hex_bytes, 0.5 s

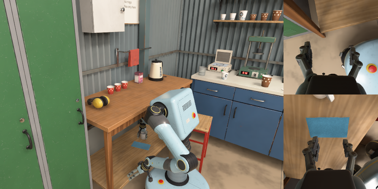R 32 1163 1721, -1 100 6, 95 3 -30, 72. L -24 1071 1101, -46 83 31, 75 18 64, 104. Camera 1449, 1 36 93, 100 -2 0

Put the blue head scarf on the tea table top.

7528577F67F479086756B8007FF800800800800000
